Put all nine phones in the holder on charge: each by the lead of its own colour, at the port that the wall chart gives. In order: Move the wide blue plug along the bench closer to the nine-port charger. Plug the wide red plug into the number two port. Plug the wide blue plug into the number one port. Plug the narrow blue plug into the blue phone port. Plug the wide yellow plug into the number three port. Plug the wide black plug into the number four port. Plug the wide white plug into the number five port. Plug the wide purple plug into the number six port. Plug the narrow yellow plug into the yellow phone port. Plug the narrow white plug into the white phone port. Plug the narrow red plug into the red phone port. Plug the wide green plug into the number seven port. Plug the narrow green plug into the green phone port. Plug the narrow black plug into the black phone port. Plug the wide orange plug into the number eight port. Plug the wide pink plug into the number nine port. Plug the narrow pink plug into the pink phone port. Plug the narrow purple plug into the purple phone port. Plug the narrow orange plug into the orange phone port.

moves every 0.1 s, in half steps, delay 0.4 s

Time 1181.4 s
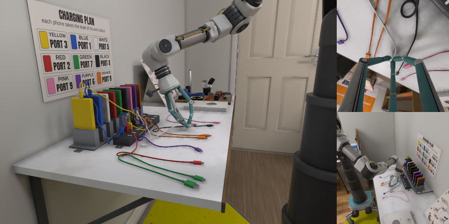C514 R517564452542590490522500597004t500487701i506503699m496502698e569463486

hold
R502502501
hold
Rt500496499m502499499
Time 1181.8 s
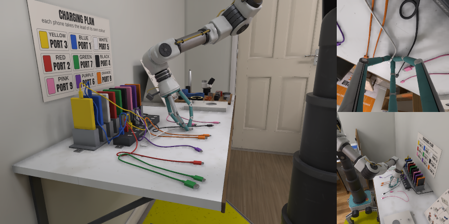C514 R517565453541591491522500597004t500487701i506503699m496502698e569464485

Rt500497499m503498499
Rt500497498
Rt500496499m502499499
Rt500494501m502500500
Rt500496502
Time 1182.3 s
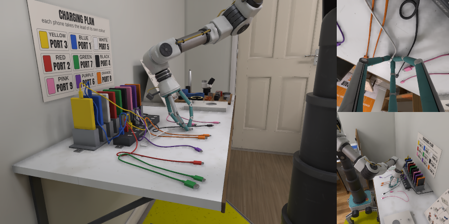C514 R516565453541591491522500597006t500483700i506503698m496502698e569464485

Rt500500501
Rm502500499
Rt500503499
Rt500501499
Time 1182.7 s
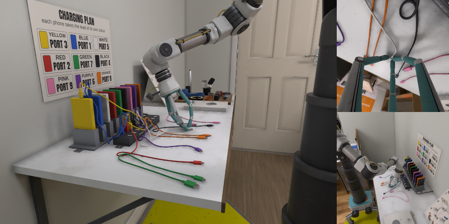C514 R516565453541591491522500597010t500477700i506502698m495502699e569464485

hold
hold
hold
R506502502502500511500
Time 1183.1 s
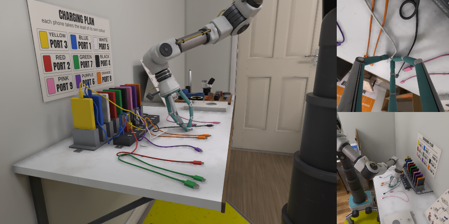C514 R516565453541591491522500597008t500480700i506502698m495502698e569464485

R509500502505500524500e538488526
R513500500508500533500e555484536
R513500500508500536500
R513502500508500536500
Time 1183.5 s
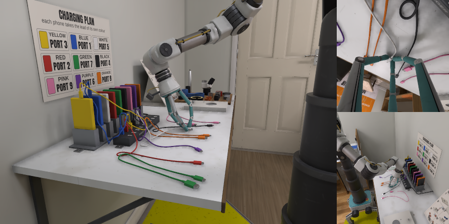C514 R516566453538592491522500597008t500480699i505502698m495502698e570464486

R510502500506500535500
R508504499504500525500
Rt500501501
hold
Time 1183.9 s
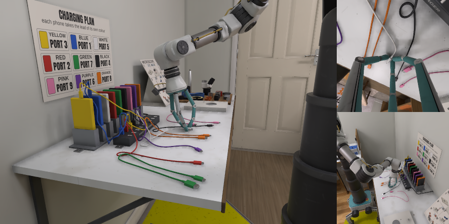C514 R517566453521598496522500597008t500480699i505502698m495502698e581461492

Rt500500501
Rt500498500
Rt500497500
R503504502t500504500i500501501m501500501
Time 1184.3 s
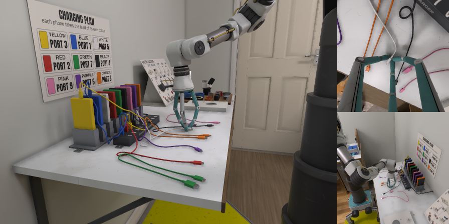C514 R517566453510599497522501597007t500481700i505502698m495502698e587460494

Ri498500501m503499501
Rt500505500i497499501
Rt500502500
Rt500512495i486492493m516492492
Rt500525489i471484483m530483482
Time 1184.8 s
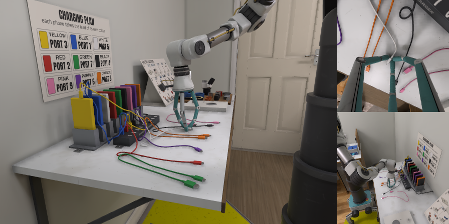C514 R517566453510600497522501597006t500483700i506503699m495502700e587460494

Rt500533485i460478474m541477473
hold
Rm539477474
hold
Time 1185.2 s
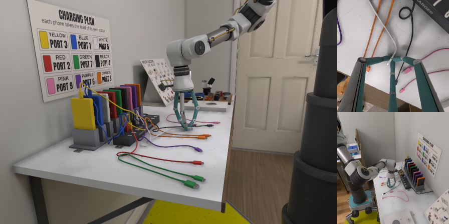C514 R517566453510599497522501597001t500487698i504502699m497502699e587460494

R502502501
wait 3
R502498501
R502494501
R502486501
R502480501
R502476501
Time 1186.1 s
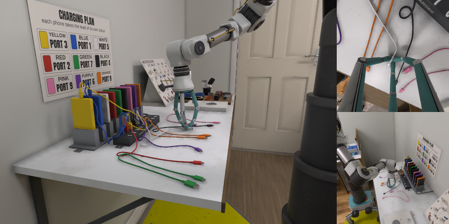C514 R517566453510599497522500597000t500488698i504502698m497502699e587460494

R502476501
hold
R503492500
hold
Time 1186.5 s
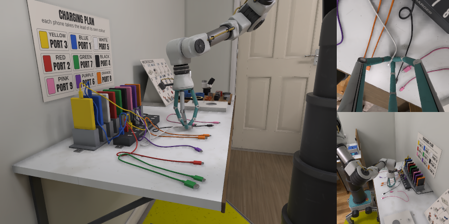C514 R517563453510599497522500597000t500488698i504502698m497502699e587459495

hold
hold
R498500503500484500500
R496500505499468502500
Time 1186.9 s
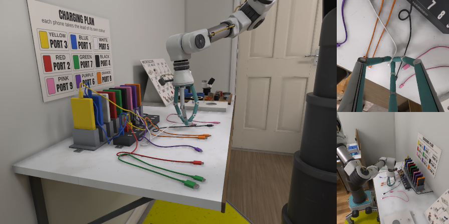C514 R517560453510599497522500597000t500488698i504502698m497502699e587458496

R494498505498454503500
R495498506498452503500
R494496508498452503500
R494496508499452504500
R494498508499452504500e488486506
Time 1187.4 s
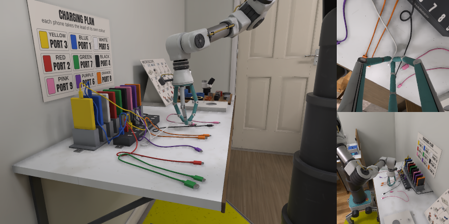C514 R516560453510599498511501599000t500488697i504502698m497502699e586457496

R495498506498452503500
R494496508498452503500
R494496508498452503500
R494496508498450503500
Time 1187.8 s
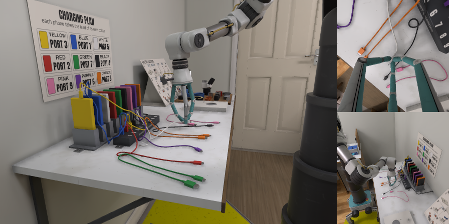C514 R515559455508600500479502598000t500488697i504502698m497502699e586456497

R494496508498450503500
R494498508498452503500
R494498508498452503500
R494498508496452505500
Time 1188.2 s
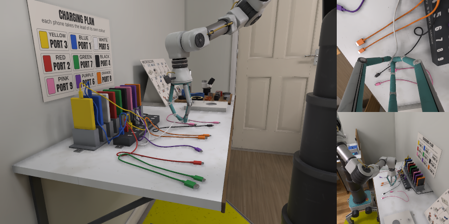C514 R513559456506600501452502587000t500488697i504502698m497502699e585453498

R493498510496452505500
R493498510495452506500
R493498510494452505500e494482508
R493498510494452505500
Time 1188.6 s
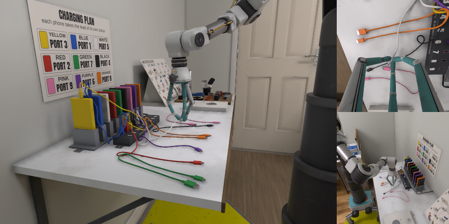C514 R511558457504600500428502570000t500488697i504502698m497502699e584451499

R492498511494452505500
R492498511491454506500
R490498513491454506500
R490500513488454506500
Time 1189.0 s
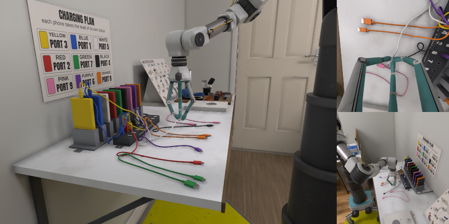C514 R510557459501600498411502546000t500488697i504502698m497502699e584449501

R492502511488454506500
R489502512487454508500
R488500513484454508500
R486500515484454508500
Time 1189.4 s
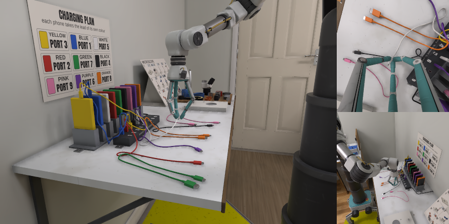C514 R508557460499600493403501523000t500488697i504502698m497502699e585446502

R486502515482456507500
R486504515482456507500
R485504514482456507500
R485502514482456507500e470496493
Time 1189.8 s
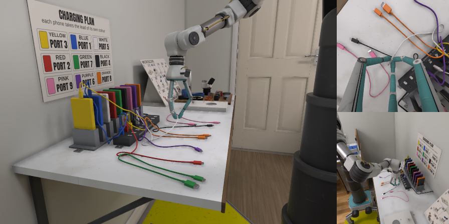C514 R505557462498599483400497492000t500488697i504502698m497502699e585444503

R485502514482456507500
R485502514482456507500
R485504514484456508500
R483504512484454508500
